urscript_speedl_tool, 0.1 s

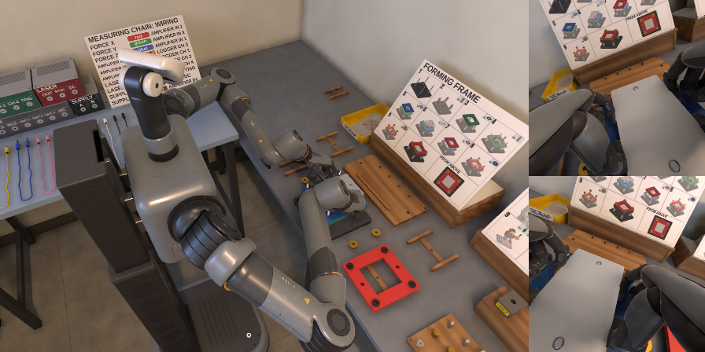R 219 931 702, -16 96 22, 95 9 31, 13, tips 17 26 107, 26 67 109, 6 44 75, -13 40 66. L 167 927 804, 11 96 -25, -82 -5 -57, 14, tips 17 -25 108, 26 -67 109, 6 -44 75, -13 -40 67. Base. Camera 1014, -2 74 67, 100 3 0

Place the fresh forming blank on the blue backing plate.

speedl(in_tool([-0.006, -0.002, 0.025, 0.00, 0.00, 0.00]), a=5) # right
rq_move(218) # right
set_thumb([0.000, 0.000, 0.000]) # right
set_index([0.000, 0.000, 0.000]) # right
set_middle([0.000, 0.000, 0.000]) # right
set_ring([0.000, 0.000, 0.000]) # right
speedl(in_tool([0.002, -0.007, 0.018, 0.00, 0.00, 0.00]), a=5) # left
rq_move(218) # left
set_thumb([0.000, 0.000, 0.000]) # left
set_index([0.000, 0.000, 0.000]) # left
set_middle([0.000, 0.000, 0.000]) # left
set_ring([0.000, 0.000, 0.000]) # left
set_base([0.000, 0.000, 0.00])
